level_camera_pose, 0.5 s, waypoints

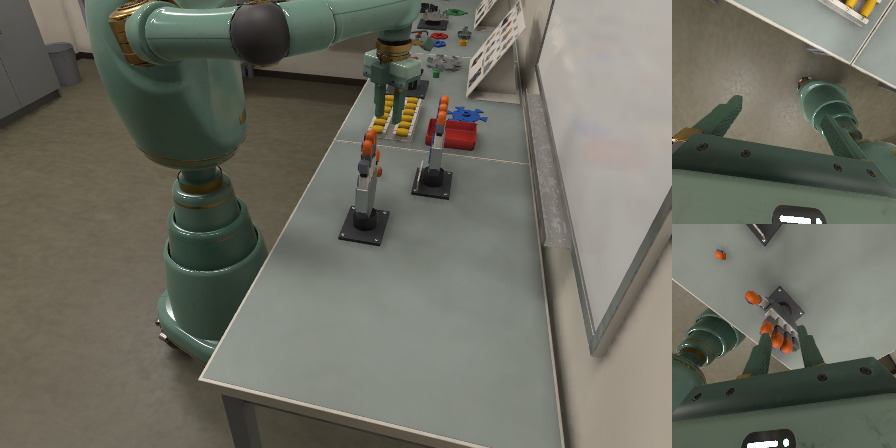R 110 426 923, 0 100 0, 70 0 -72, 36. L -66 407 1579, 0 100 0, -9 0 -100, 110. Base. Camera 711, 0 61 79, 100 0 0
R527607481500600500570500428036 L484602645500600500491500400110 B500500500

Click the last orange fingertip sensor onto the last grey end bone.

R537618498500600500517500401036
